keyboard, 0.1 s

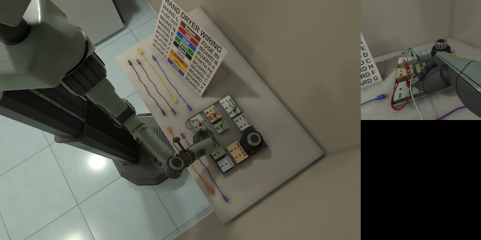R 22 1118 262, 0 70 71, 100 -2 3, 0, tips 21 45 148, 21 71 150, 8 54 76, -14 52 67. Base. Camera 2045, -8 96 28, 100 8 0

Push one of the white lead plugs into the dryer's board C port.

> thumb 0 -2 0 index 0 2 0
